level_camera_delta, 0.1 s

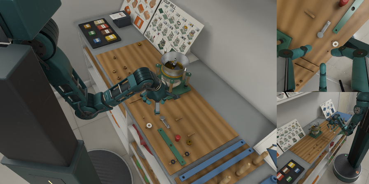R 82 753 561, 1 100 1, -84 1 -55, 54, tips 0 -44 151, 28 16 138, -26 15 137. Base. Camera 864, 0 76 65, 100 0 0

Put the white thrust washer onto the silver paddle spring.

R485533466499507500490t500512487i496498498m502499499 B500500500
